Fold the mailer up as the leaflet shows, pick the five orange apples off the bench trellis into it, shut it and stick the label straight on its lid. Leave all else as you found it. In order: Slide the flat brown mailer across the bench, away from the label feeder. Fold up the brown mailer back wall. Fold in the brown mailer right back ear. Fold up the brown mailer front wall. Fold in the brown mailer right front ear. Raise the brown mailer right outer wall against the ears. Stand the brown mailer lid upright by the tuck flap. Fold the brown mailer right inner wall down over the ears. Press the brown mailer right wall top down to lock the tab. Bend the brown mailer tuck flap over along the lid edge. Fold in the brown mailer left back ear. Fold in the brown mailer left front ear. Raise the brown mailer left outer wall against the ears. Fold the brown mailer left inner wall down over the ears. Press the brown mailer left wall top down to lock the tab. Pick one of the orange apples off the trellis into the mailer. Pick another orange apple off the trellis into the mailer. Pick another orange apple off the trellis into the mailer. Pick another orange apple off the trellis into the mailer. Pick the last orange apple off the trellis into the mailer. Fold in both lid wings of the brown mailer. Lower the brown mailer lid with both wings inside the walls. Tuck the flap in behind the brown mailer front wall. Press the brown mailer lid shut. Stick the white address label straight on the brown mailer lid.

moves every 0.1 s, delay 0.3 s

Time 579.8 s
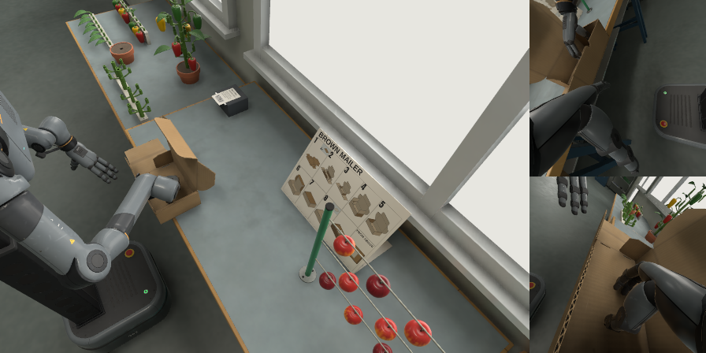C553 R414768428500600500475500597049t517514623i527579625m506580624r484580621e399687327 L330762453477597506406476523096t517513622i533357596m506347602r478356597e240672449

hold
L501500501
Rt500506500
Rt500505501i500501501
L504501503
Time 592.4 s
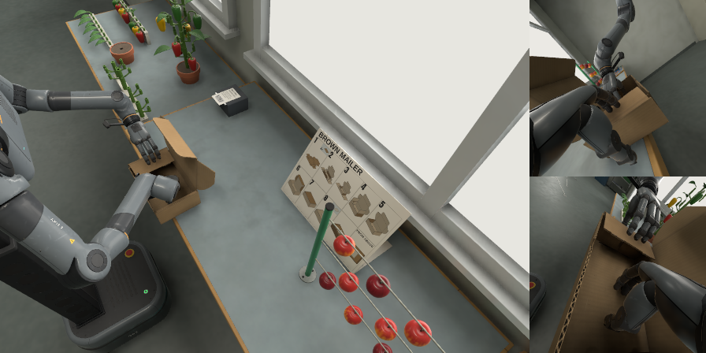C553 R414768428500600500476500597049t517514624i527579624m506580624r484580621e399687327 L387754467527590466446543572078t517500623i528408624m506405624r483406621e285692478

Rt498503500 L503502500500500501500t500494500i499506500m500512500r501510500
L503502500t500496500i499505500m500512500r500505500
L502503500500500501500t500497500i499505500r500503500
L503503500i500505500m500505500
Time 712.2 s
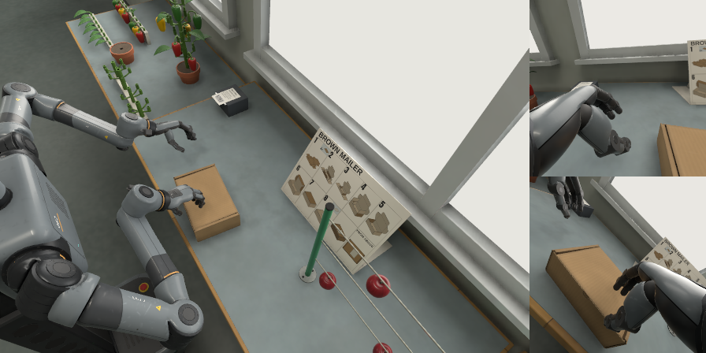C553 R442740396509600503565492576048t517514624i526579625m506579624r485579621e455704288 L429737472555581480445517418047t516485623i526421625m506421625r485421621e301683467

R524491474494480506500
R515494484496488504500
R507497494
hold
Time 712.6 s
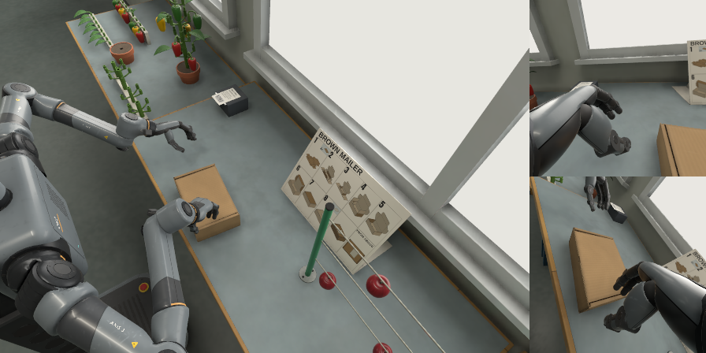C553 R455736381499600492529507596048t516514624i526579625m506579624r485579621e454681270 L429737472556581480445517418047t516485623i526421625m506421625r485421621e301683467

hold
hold
hold
R500501500
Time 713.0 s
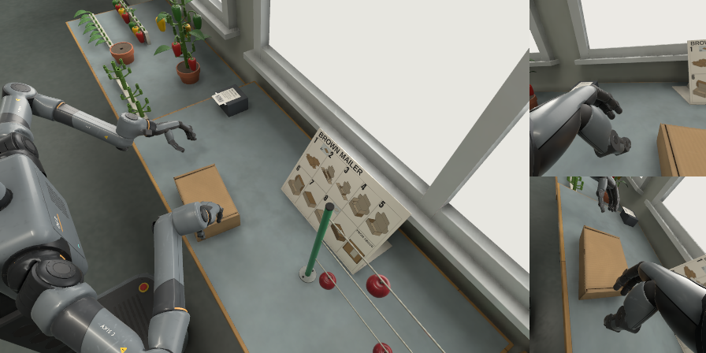C553 R458734378498599490522510597048t516514624i526579625m506579624r485579621e453679269 L429737472555581480445517418047t516485623i526421625m506421625r485421621e301683467

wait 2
L500500516505501501500
L501499533509502502500
L501499546513503502500
L501499554516504502500
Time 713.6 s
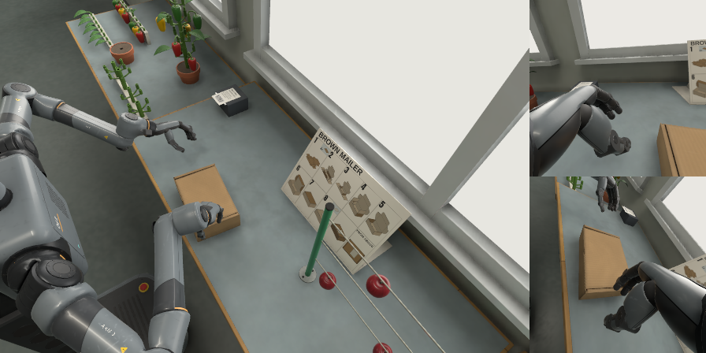C553 R458735378498599490522510597048t516514624i526579625m506579624r485579621e453679269 L429737472555581480445518418047t516485623i526421625m506421625r485421621e301683467

L501499558517504503500
L501499559517504503500e511502504
L501499559517504503500
L502499559517504502500
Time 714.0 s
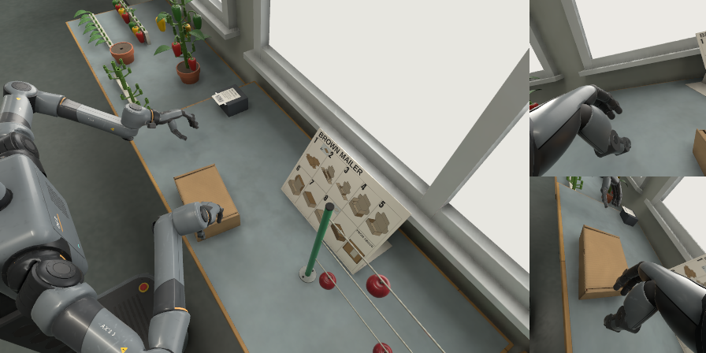C553 R458735378498599490522510597048t516514624i526579625m506579624r485579621e453679269 L429737494551586495440532427047t516485623i526421625m506421625r485421621e304683468

L501500559517504502500
L501500557517503503500
L501500548514503502500
L501499537511502501500
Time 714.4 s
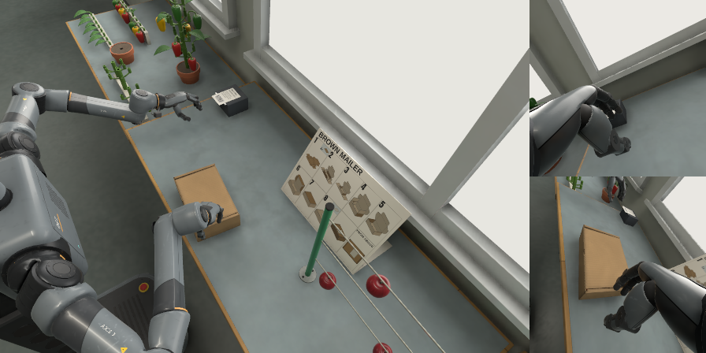C553 R458735378498599490522510597048t516514624i526579625m506579624r485579621e453679269 L430737521548587514434546441047t516485623i526421625m506421625r485421621e310688469

L500499521507501501500
hold
L500500500
hold
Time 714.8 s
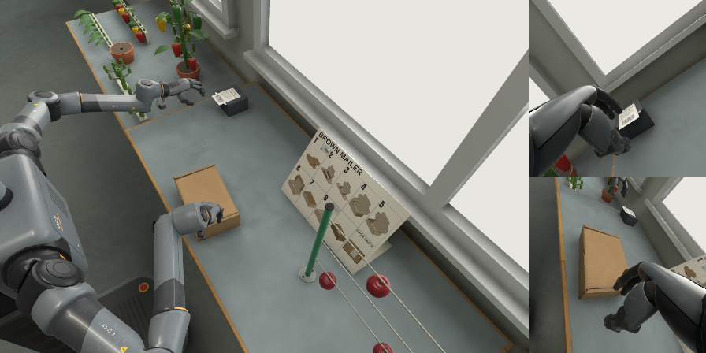C553 R458735378498599490522510597048t516514624i526579625m506579624r485579621e453679269 L430737541546584529430554453047t516485623i526421625m506421625r485421621e317694470

L502501500500500499500t500498500i500503500m500503500r500503500
L506508501502500496500t501496500i500502500m500502500r500504500
L510516505505500492500t501485498i499508499m500505499
L514524509507500489500t500499500i500501500m500501500
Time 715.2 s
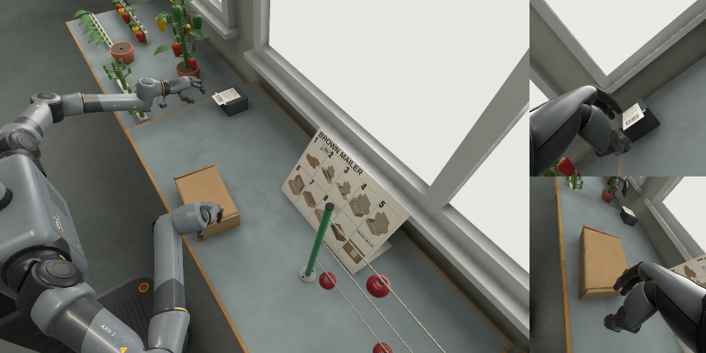C553 R458735378498599490522510597048t516514624i526579625m506579624r485579621e453679269 L430737542546584530430554454047t516485623i526421625m506421625r485421621e318695469

R501500500 L515529512508500489500t501490499i499507499m500505499
L517526513506499492500t500505501i500499500m500500501
L521516513
L523506513
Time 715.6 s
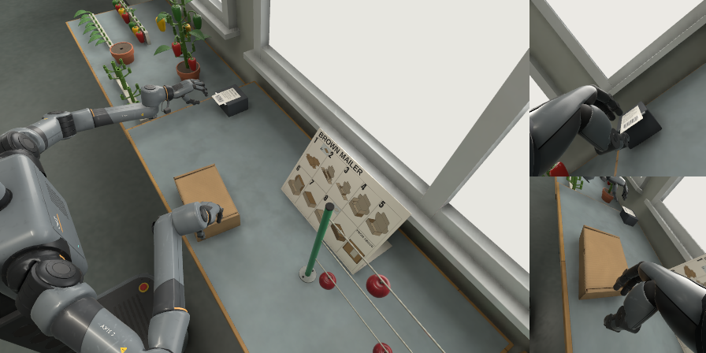C553 R458735378498599490522510597048t516514624i526579625m506579624r485579621e453679269 L435744545556575535437566459035t517477623i526426624m506425624r485425621e331719458

L521502514
L517500512m500500499
L513499509
L507499505
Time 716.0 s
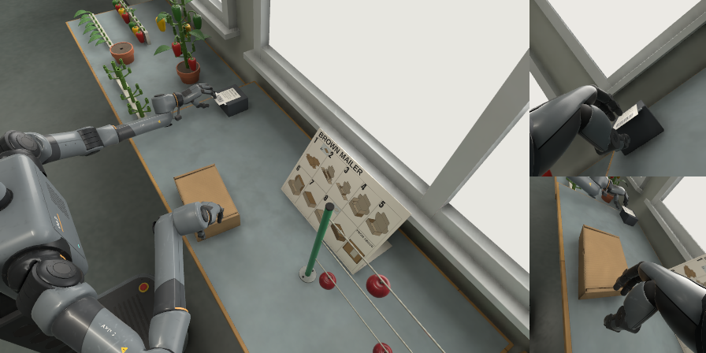C553 R458735378498599490522510597048t516514624i526579625m506579624r485579621e453679269 L443751551559571538441570461038t517480623i526426624m506425625r485425621e352717456

hold
R499500500
hold
hold
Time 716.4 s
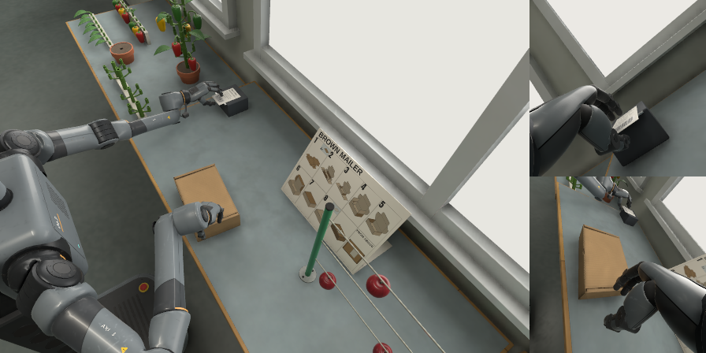C553 R458735378498599490522510597048t516514624i526579625m506579624r485579621e453679269 L448751554559571538441570461038t517480623i526426624m506426624r485425621e361711456

hold
Lt500495500i500504500m500504500r500506500
hold
Lm500504500
Lt500496500i500504500m500504500r501506500
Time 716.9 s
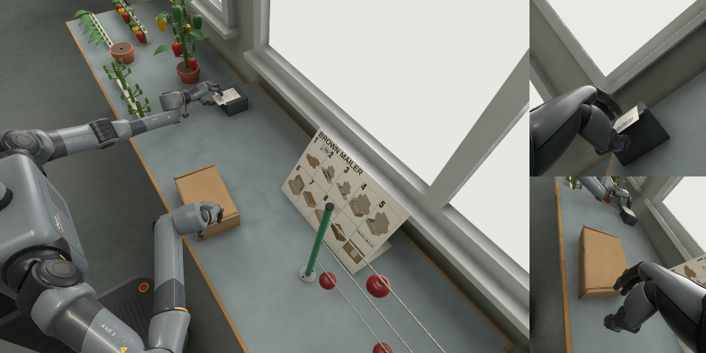C553 R458735378498599490522510597048t516514624i526579625m506579624r485579621e453679269 L448751554559571538441570461038t517480623i526426624m506426624r485425621e361711456

Lt500497500m500504500r501506500
Lt500497500i500504500m500504500r501506500
Lt500496500i500504500m500504500r501506500
Lm500504500r501506500
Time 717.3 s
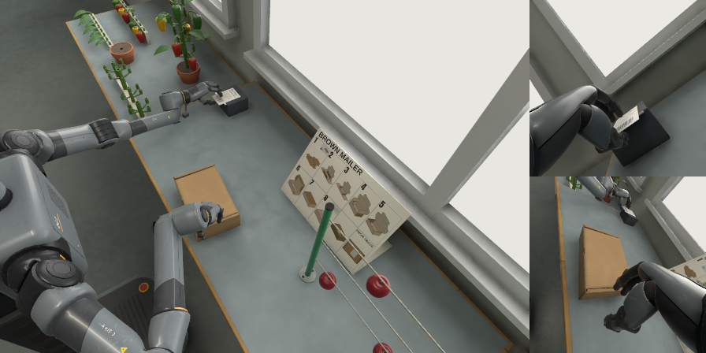C553 R458735378498599490522510597048t516514624i526579625m506579624r485579621e453679269 L448751554559571538441570461028t517475623i526431624m506431624r486433621e361711456

Lt500496500i500504500m500504500r501506500
Lt500496500i500504500m500504500r501506500
Lt500496500i500504500m500504500r501506500
Lt500496500i500504500m500504500r501506499
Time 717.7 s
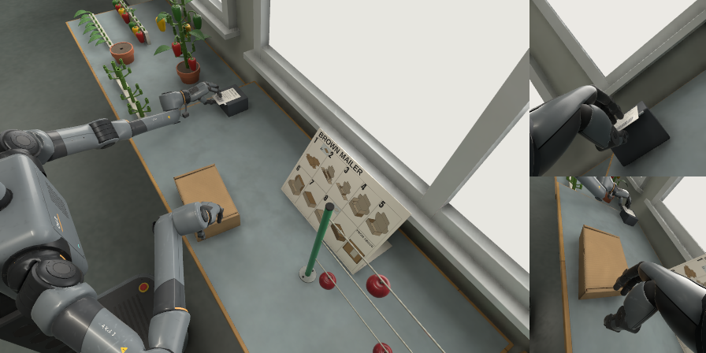C553 R458735378498599490522510597048t516514624i526579625m506579624r485579621e453679269 L448751554559571538441570461019t517471624i525436624m506436624r486440621e361711456

Lt500496500i500504500m500504500
Lt500496500i500504500m500504500
Lt500495500i500504500m500504500
Lt500495500i500504500m500505500
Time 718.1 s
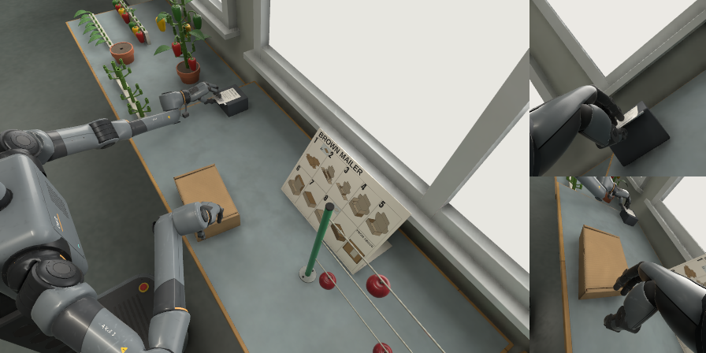C553 R458735378498599490522510597048t516514624i526579625m506579624r485579621e453679269 L448751554559571538441570461010t517466624i525440624m506441624r487447621e361711456

Lt500494500i500504500m500505500
Lt500499499i500505500m500499500
Lt500491497i500503499m500501499
Lt501484494i500506497m500504497r500502499
